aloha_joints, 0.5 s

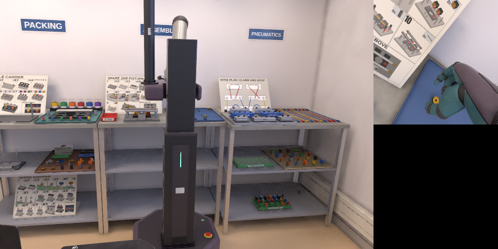R joints 9 52 7 101 10 -10 -17, 607 -16 112, -1 -1 -100, 100 0 -1, 27, tips 15 18 124, 15 76 127, 6 44 74, -10 40 66, -21 39 60. Torso joints 838. Base. Camera -1489 186 472, 96 -15 -25, -15 -99 3
[0.166, 0.902, 0.122, 1.770, 0.173, -0.168, -0.300, 0.28, 0.015, 0.018, 0.124, 0.015, 0.076, 0.127, 0.006, 0.044, 0.074, -0.010, 0.040, 0.066, -0.021, 0.039, 0.060, 0.838, 0.000, 0.000, 0.000]

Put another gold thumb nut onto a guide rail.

[0.390, 1.070, 0.237, 1.613, 0.014, -0.149, -0.351, 0.28, 0.015, 0.018, 0.124, 0.015, 0.076, 0.127, 0.006, 0.044, 0.074, -0.010, 0.040, 0.066, -0.021, 0.039, 0.060, 0.838, 0.000, 0.000, 0.000]
